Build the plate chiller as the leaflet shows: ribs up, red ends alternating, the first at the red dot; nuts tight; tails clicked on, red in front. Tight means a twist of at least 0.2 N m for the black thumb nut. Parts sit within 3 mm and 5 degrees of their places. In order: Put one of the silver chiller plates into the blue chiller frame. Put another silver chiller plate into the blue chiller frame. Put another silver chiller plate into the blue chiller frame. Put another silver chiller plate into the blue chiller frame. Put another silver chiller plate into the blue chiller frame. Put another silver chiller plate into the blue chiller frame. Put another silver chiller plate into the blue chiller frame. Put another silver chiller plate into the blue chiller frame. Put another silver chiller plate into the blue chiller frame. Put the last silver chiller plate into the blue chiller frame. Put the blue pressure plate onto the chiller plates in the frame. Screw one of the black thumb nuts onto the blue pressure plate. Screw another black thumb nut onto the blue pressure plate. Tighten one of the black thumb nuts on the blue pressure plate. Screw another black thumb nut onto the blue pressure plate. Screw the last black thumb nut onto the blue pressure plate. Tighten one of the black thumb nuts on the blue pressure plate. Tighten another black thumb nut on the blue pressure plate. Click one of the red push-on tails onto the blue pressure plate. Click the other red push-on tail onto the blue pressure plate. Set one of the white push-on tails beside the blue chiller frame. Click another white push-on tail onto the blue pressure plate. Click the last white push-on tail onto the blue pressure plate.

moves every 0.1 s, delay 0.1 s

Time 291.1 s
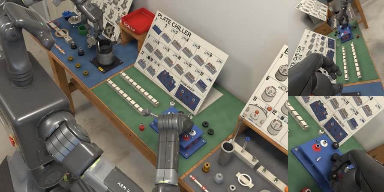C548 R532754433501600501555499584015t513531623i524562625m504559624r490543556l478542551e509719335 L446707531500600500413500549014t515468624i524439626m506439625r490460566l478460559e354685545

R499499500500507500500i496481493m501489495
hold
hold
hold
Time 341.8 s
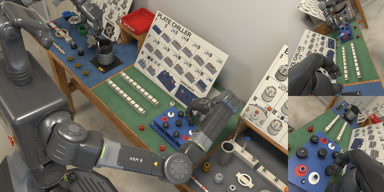C548 R552753450499600500435499576028t515526624i525569625m506569625r490540564l478539558e522718377 L446707531500600499413500549014t515468624i524439626m506439625r490460566l479461559e354685545

R471498485r500500501l500500501
R484499473
R502499474t509505500
R520499493t506505500
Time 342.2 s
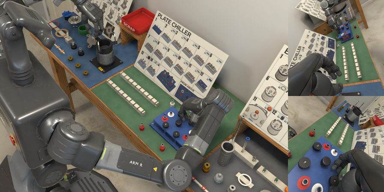C548 R545753445500600500435500576030t513523624i524568625m506568625r490540565l478539559e521720368 L446707531500600500413500549014t515468624i524439626m506439625r490460566l479461559e354685544

R529500514t501501500
R518501524
R499500523m500497499
R479499506
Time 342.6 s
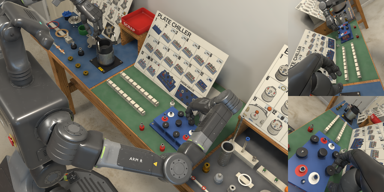C548 R552753450499600500435499576028t516526624i524569625m506568625r490540566l478539559e522718378 L446707531500600500413500549014t515468624i524439626m506439625r490460566l479461559e354685545

R470497485e496507469
R483497473m500501500
R501499474t508505500
R520499492
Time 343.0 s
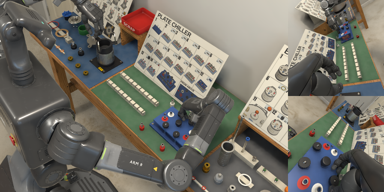C548 R545753445500600500435500576030t514523625i524568625m506568625r490540566l478539559e521719367 L446707531500600500413500549014t515468624i524439626m506439625r490460566l479461559e354685544

R528500514t501501500
R517500524m500494499
R499500523m500496499
R480500507m500499500
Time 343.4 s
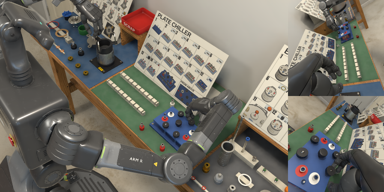C548 R552753450499600500435499576029t516525624i524569625m506569625r490540566l478539559e522718377 L446707531500600499413500549014t515468624i524439626m506439625r490460566l479461559e354685545

R471499487
R484499474
R501499474t508505500
R519499493t505506499
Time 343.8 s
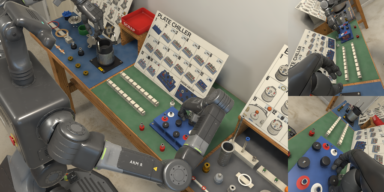C548 R545753445500600500435500576030t514523625i524568625m506568625r490540566l478539559e521720368 L446707531500600500413500549014t515468624i524439626m506439625r490460566l479461559e354685544

R528500513t501502500
R517500524t499500500
R498500523
R479499506
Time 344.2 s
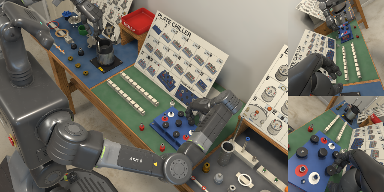C548 R552753451499600500435499576028t515526624i524569625m506569625r490540566l478539559e522718378 L446707531500600500413500549014t515468624i524439626m506439625r490460566l479461559e354685545

R471498485e495507471
R484498473e497502468
R502499474t509505500
R519499492
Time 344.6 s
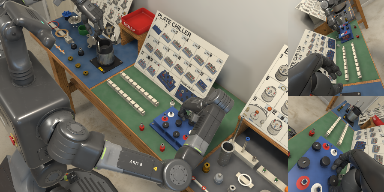C548 R545753445500600500435500576030t513523625i524568625m506568625r490540566l478539559e521720367 L446707531500600500413500549014t515468624i524439626m506439625r490460566l479461559e354685544

R527499513t501502500
R515500524
R497500523t499500500m500497499
R480500506
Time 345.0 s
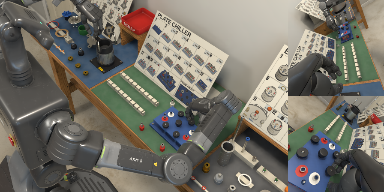C548 R552753450499600500435499576028t515526624i524569625m506569625r490540566l478539559e522718377 L446707531500600500413500549014t515468624i524439626m506439625r490460566l479461559e354685545

R472500486
R484499474
R501500475t509505500
R519499492t507506499
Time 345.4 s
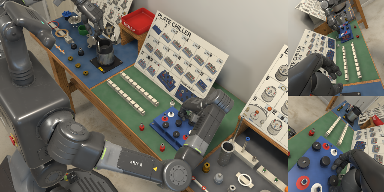C548 R545753446500600500435500576030t513523625i524568625m506567625r490540566l478539559e521720368 L446707531500600500413500549014t515468624i524439626m506439625r490460566l479461559e354685544

R528499513t502502500
R517499524t499500500
R498499523
R479500505
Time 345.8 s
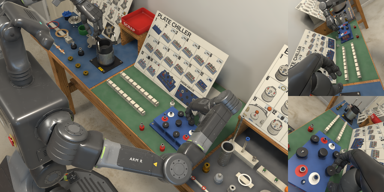C548 R552753450499600500435499576028t516526624i524569625m506568625r490540566l478539559e522718378 L446707531500600500413500549014t515468624i524439626m506439625r490460566l479461559e354685545

R470499484
R483499473t501500500e496504466
R501500474t509505500
R519499493m500502501
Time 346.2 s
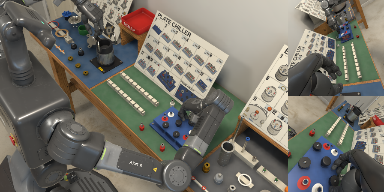C548 R545753445500600500435500576030t513523625i524568625m506567625r490540566l478539559e521720367 L446707531500600500413500549014t515468624i524439626m506439625r490460566l479461559e354685544

R528499514t501501500
R517499525m500497499
R498499522m500497499
R479499505m500499500
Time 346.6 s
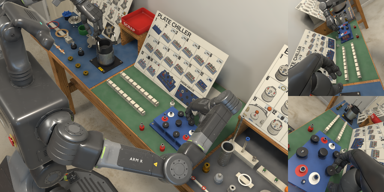C548 R552753450499600500435499576029t516525624i524569625m506569625r490540566l478540559e522718377 L446707531500600500413500549014t515468624i524439626m506439625r490460566l479461559e354685545

R471498484
R484497473
R501498475t508506500
R520499493
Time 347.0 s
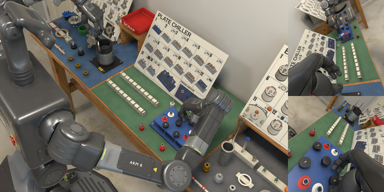C548 R545753445500600500435500576030t514523625i524568625m506568625r490540566l478540559e521720368 L446707531500600500413500549014t515468624i524439626m506439625r490460566l479461559e354685544

R528500513t501501500
R516501523
R498500522t499500500m500497499
R480499505t499500500
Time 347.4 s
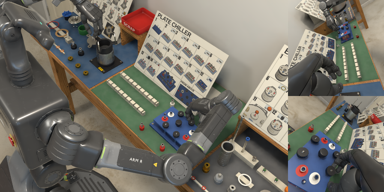C548 R552753450499600500435499576029t516525625i524569625m506569626r490540566l478540559e522719377 L446707531500600499413500549014t515468624i524439626m506439625r490460566l479461559e354685545

R470497486e495507471
R482498474
R499500474t508505499
R508500484t504505499
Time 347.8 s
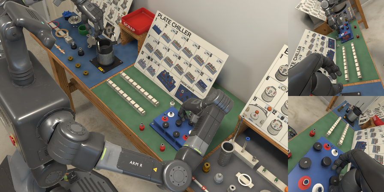C548 R545753445500600500435500576030t513523625i524568625m507568625r490540566l478540559e521720367 L446707531500600500413500549014t515468624i524439626m506439625r490460566l479461559e354685544

R506501493t501501500
hold
hold
R500502499
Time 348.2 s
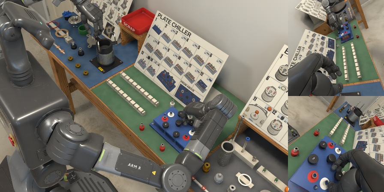C548 R547753442500600500435500576029t515525624i524568625m507570626r490540566l478539559e521720366 L446707531500600500413500549014t515468624i524439626m506439625r490460566l479461559e354685545

Rm499497499
R501500500
R512500509
R525501521
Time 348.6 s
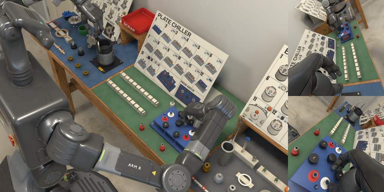C548 R547753443499600500435500576029t514525624i524568625m507571626r490540566l478539559e521720369 L446707531500600500413500549014t515468624i524439626m506439625r490460566l479461559e354685545

R519499526m499495499
R499498523
R480498506m500500501
R472497485m500501500
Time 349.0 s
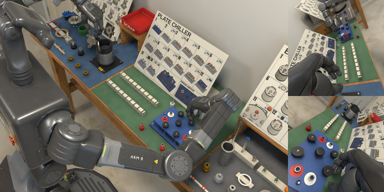C548 R551754452499600500435500576027t515525624i524568625m506567625r490540566l478540559e522719377 L446707531500600499413500549014t515468624i524439626m506439625r490460566l479461559e354685545

R485497474
R502499475t507504500
R520499494
R528501514
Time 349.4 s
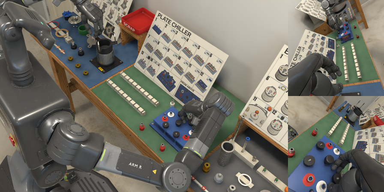C548 R547753444500600500435499576030t515525625i524568625m506572626r490540566l478540559e521720370 L446707531500600500413500549014t515468624i524439626m506439625r490460566l479461559e354685544

R517501525m500494499
R498500523t499500500
R479499506e498504491
R471498485
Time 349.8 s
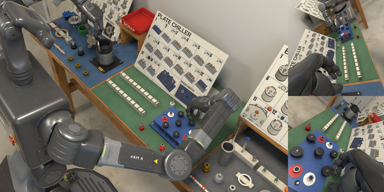C548 R551754453499600500435499576028t515525625i524568625m506568625r490540566l478540559e522719377 L446707531500600499413500549014t515468624i524439626m506439625r490460566l479461559e354685545

R483498473
R501498474t508504500m500501500
R518500492t506505499
R527500513t502501499
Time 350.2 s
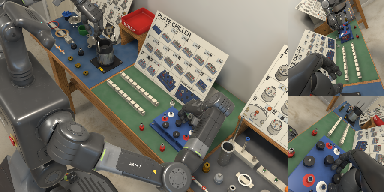C548 R547753444499600500435499576030t515525625i524568625m506571626r490540566l478540559e521720369 L446707531500600500413500549014t515468624i524439626m506439625r490460566l479461559e354685544

R517501524t499500500m500495499
R499500523t499499500
R480500506
R472499486
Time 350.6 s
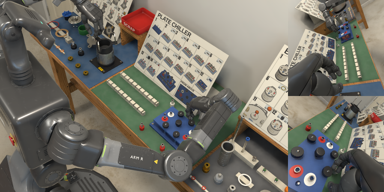C548 R551754453499600500435500576028t515525624i524568625m507568625r490540566l478540559e522719377 L446707531500600499413500549014t515468624i524439626m506439625r490460566l479461559e354685545

R484498474
R501499474t507504500
R519499492t505505500m500502501
R528500513t501502500
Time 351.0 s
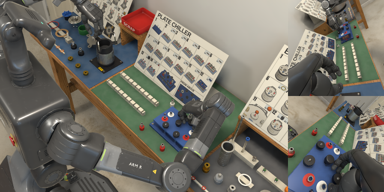C548 R547754444500600500435499576030t515524624i524568625m507572626r490540566l478540559e521720370 L446707531500600500413500549014t515468624i524439626m506439625r490460566l479461559e354685544

R517501524
R499500523t499500500m500497499
R480499506
R471498486e495508470
